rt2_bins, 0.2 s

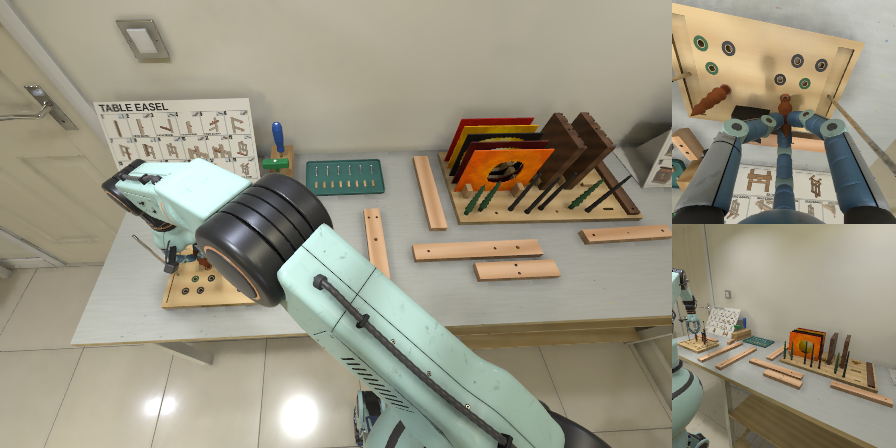R 348 568 111, 1 1 -100, 26 97 1, 7, tips 0 -9 146, 10 7 146, -11 7 146. Base. Camera 40 213 742, 54 3 -84, 5 -100 0

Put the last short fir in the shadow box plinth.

0 128 129 127 128 128 128 255 128 128 128 128 128 128 128 128 128 128 128 128
